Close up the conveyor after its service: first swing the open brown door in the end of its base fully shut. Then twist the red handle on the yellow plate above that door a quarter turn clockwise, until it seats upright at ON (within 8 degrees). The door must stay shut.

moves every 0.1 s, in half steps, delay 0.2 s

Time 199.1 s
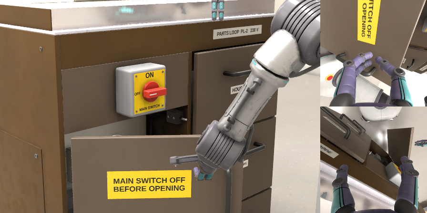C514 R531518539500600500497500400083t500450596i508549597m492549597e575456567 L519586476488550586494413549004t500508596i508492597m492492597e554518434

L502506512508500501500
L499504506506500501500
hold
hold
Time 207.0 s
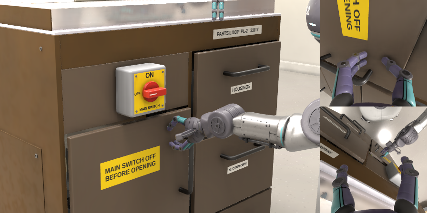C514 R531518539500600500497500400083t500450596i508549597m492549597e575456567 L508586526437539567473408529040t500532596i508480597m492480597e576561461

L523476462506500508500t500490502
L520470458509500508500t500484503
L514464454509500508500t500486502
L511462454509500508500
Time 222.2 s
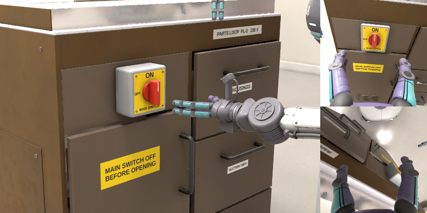C514 R531518539500600500497500400083t500450596i508549597m492549597e575456567 L517556483431500573573500569083t500550596i508451597m492451597e591544422

L502500499
hold
hold
hold
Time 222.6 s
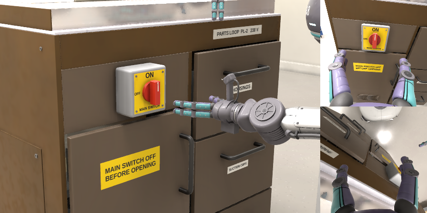C514 R531518539500600500497500400083t500450596i508549597m492549597e575456567 L517556483431500573573500569083t500550596i508451597m492451597e592544421

hold
hold
hold
hold
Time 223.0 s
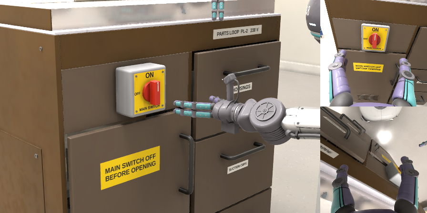C514 R531518539500600500497500400083t500450596i508549597m492549597e575456567 L517556483431500573573500569083t500550596i508451597m492451597e592544421

hold
hold
hold
hold
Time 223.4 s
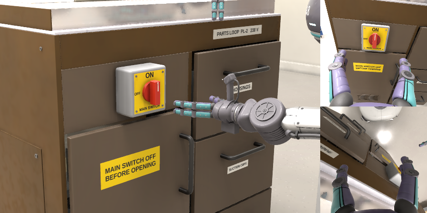C514 R531518539500600500497500400083t500450596i508549597m492549597e575456567 L517556483431500573573500569083t500550596i508451597m492451597e592544421

done
